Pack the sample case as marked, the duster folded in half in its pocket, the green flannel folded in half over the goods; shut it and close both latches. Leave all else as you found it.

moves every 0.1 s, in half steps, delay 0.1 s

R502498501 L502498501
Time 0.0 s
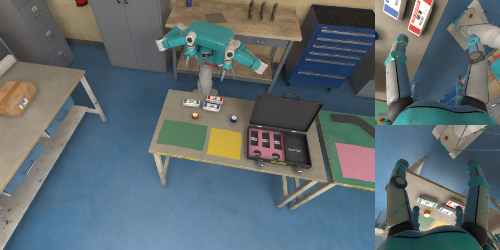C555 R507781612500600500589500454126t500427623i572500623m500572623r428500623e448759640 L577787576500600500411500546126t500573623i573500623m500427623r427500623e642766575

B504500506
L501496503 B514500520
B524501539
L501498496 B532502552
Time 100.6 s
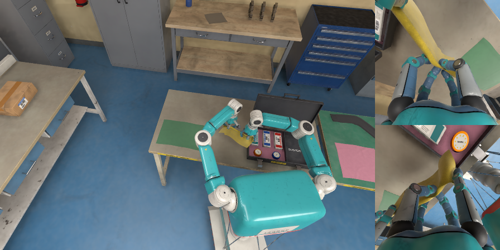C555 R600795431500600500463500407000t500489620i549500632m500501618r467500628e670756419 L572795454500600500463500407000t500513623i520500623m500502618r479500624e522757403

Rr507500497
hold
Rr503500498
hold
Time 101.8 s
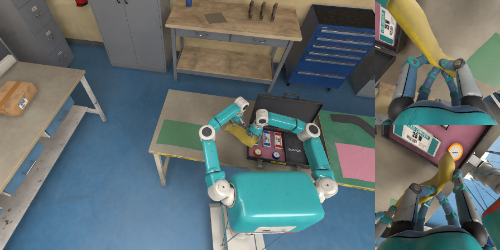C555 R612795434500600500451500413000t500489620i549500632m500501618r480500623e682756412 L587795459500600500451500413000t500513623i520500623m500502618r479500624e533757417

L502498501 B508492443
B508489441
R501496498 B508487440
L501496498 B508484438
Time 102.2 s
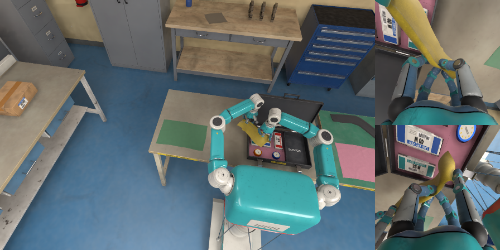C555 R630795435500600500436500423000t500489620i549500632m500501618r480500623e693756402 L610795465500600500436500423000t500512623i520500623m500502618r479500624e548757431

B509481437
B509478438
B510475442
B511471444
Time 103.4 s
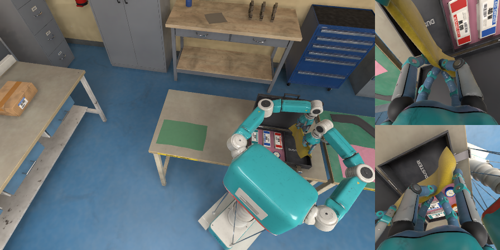C555 R696795413500600500402500481000t500489620i549500632m500501618r480500623e723756346 L699795449500600500402500481000t500512623i520500623m500502618r479500624e632757463

B507450491
B506449499
Ri502500500 L496496499 B504448507
hold
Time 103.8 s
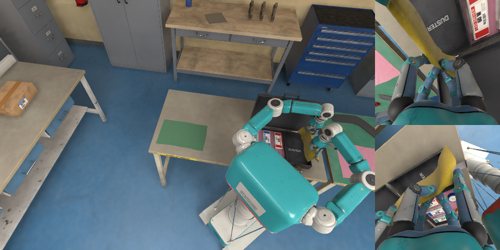C555 R703795409500600500401500490000t500489620i549500632m500501618r480500623e725756342 L709795444500600500401500489000t500512623i520500623m500502618r479500624e640757464

Ri501500500
Ri498500500
hold
hold
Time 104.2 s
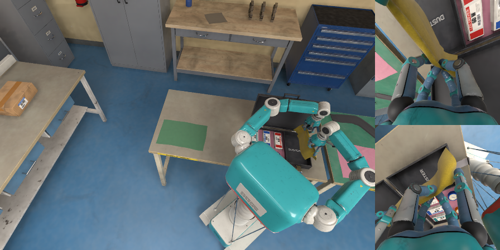C555 R700795412500600500401500486000t500489620i549500632m500501618r480500623e725756345 L705795447500600500401500485000t500512623i520500623m500502618r479500624e636757464

Ri496500500
Ri495500500
Ri495500500
Ri495500500
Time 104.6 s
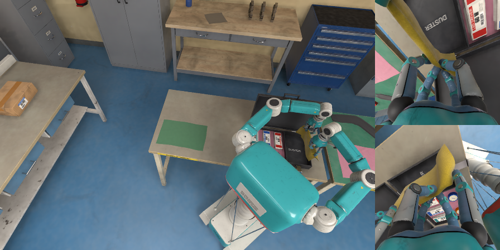C555 R701795411500600500401500487000t500489620i544500632m500501618r480500623e725756344 L707795446500600500401500487000t500512623i520500623m500502618r479500624e638757464

Ri495500499
Ri495500499 B500500500
Ri495500499
Ri494500499
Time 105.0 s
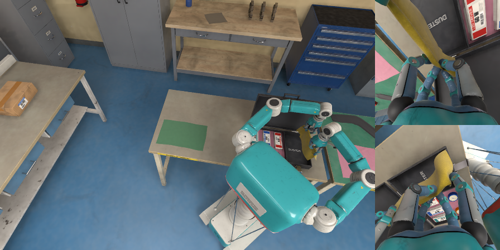C555 R701795411500600500401500487000t500489620i539500631m500501618r480500623e725756344 L707795447500600500401500486000t500512623i520500623m500502618r479500624e638757464

Ri494500499
Ri494500498
Ri495500498
Ri495500498
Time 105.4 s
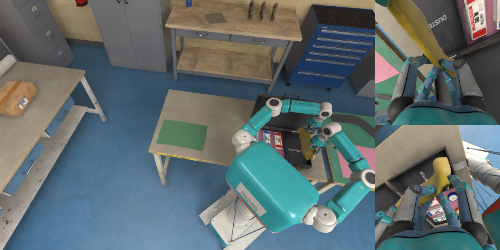C555 R701795411500600500401500487000t500489620i532500629m500501618r480500623e725756344 L707795446500600500401500487000t500512623i520500623m500502618r479500624e638757464

Ri495500498
Ri494500497
Ri495500497
Ri495500497
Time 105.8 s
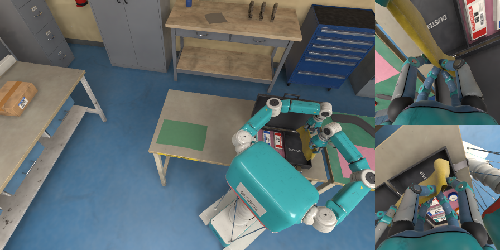C555 R701795411500600500401500487000t500489620i525500626m500501618r480500623e725756344 L707795446500600500401500487000t500512623i520500623m500502618r479500624e638757464

Ri496500497
hold
hold
hold
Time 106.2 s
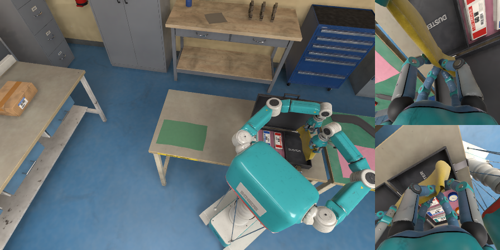C555 R701795411500600500401500487000t500489620i520500623m500501618r480500623e725756344 L707795446500600500401500487000t500512623i520500623m500502618r479500624e638757464

hold
hold
hold
hold
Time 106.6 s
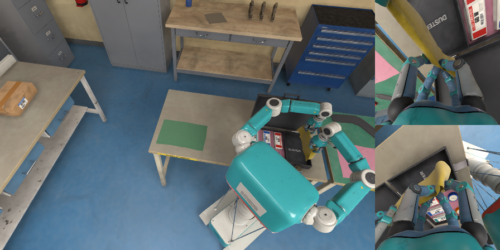C555 R701795411500600500401500487000t500489620i520500623m500501618r480500623e725756344 L707795446500600500401500487000t500512623i520500623m500502618r479500624e638757464

hold
hold
hold
hold
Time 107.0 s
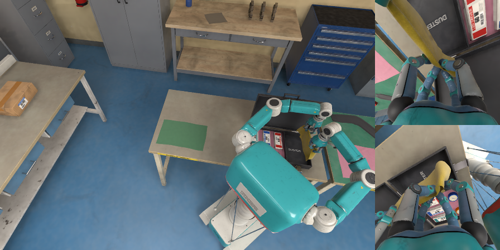C555 R701795411500600500401500487000t500489620i520500623m500501618r480500623e725756344 L707795446500600500401500487000t500512623i520500623m500502618r479500624e638757464

hold
hold
hold
hold
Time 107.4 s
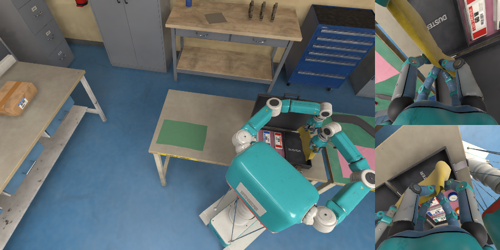C555 R701795411500600500401500487000t500489620i520500623m500501618r480500623e725756344 L707795446500600500401500487000t500512623i520500623m500502618r479500624e638757464

hold
hold
hold
hold
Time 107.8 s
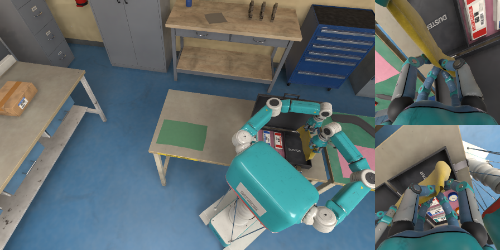C555 R701795411500600500401500487000t500489620i520500623m500501618r480500623e725756344 L707795446500600500401500487000t500512623i520500623m500502618r479500624e638757464

hold
hold
hold
hold
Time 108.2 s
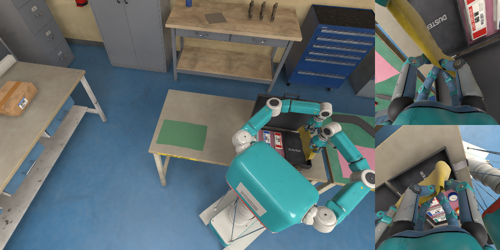C555 R701795411500600500401500487000t500489620i520500623m500501618r480500623e725756344 L707795446500600500401500487000t500512623i520500623m500502618r479500624e638757464

hold
hold
hold
hold
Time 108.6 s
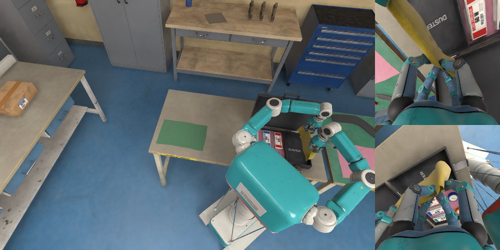C555 R701795411500600500401500487000t500489620i520500623m500501618r480500623e725756344 L707795446500600500401500487000t500512623i520500623m500502618r479500624e638757464

hold
hold
hold
hold
